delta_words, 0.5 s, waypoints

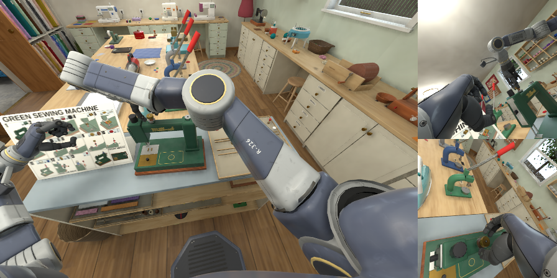R -230 355 421, 1 100 0, 58 0 82, 34, tips 15 22 124, 24 71 125, 6 72 126, -10 40 63, -22 39 58. L -449 353 322, 68 41 61, -29 91 -29, 12, tips 17 -28 106, 17 -66 108, 6 -43 74, -10 -40 66, -21 -39 59. Base. Head -11 50. Camera 625, 0 76 64, 100 0 0

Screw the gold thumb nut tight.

R right 0 ccw 18 open 1t500500500i500500500m500501500r500500503l501500501 L right 0t500500500i500500500m500499499r500500500l500500499 B500500500
